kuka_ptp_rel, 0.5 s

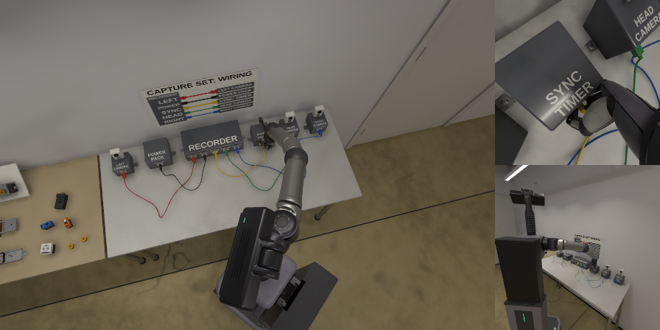R joints 75 70 53 51 128 47 -84, 409 -534 27, 43 49 -76, -47 -60 -65, 0, tips 15 31 90, 16 48 91, 5 37 55, -8 34 51. Torso joints 826. Base. Camera 55 85 1514, 22 -31 -93, -80 -60 1

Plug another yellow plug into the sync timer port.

PTP_REL {A1 0.56, A2 0.38, A3 0.21, A4 -1.01, A5 0.41, A6 3.99, A7 -2.16}
GRIP(12.9)
SET_thumb({thumb_x -0.2, thumb_y -1.5, thumb_z -0.3})
SET_index({index_x 0.1, index_y 1.1, index_z -0.2})
SET_middle({middle_x 0.1, middle_y 0.6, middle_z 4.4})
SET_ring({ring_x 0.1, ring_y 0.2, ring_z 2.1})
